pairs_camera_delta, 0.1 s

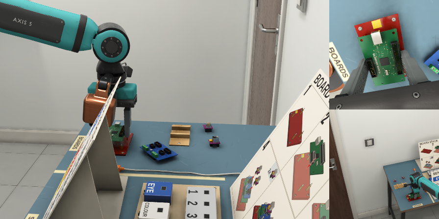R -126 54 1122, 0 93 36, 99 4 -10, 55. Camera 491, 0 -93 -36

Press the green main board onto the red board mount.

position x=+2 y=+5 z=+3 rotation rx=+0.0 ry=-1.0 rz=-0.4 grip=-15
